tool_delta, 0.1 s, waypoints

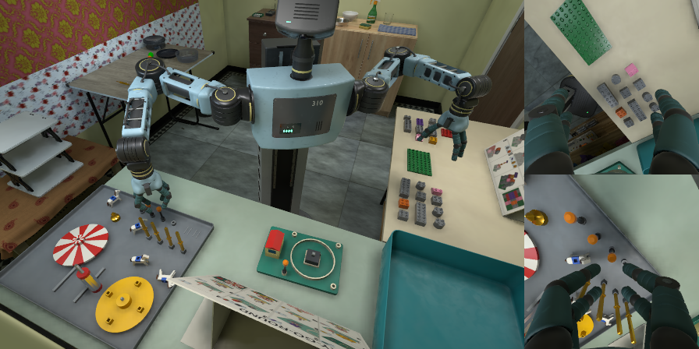R -337 679 578, 1 100 -1, 92 0 40, 28, tips 18 -22 131, 19 22 131, -19 22 131, -19 -22 131. L 639 597 785, -1 100 -1, 54 0 -84, 112, tips 19 66 131, 19 -66 131, -19 -66 131, -19 66 131. Base. Camera 1575, 0 69 73, 100 -1 0

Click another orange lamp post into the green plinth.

R503499508501501500501t500500500i500500500m500499500r500500500 L500501500500500500500t500500500r500500500 B500500500
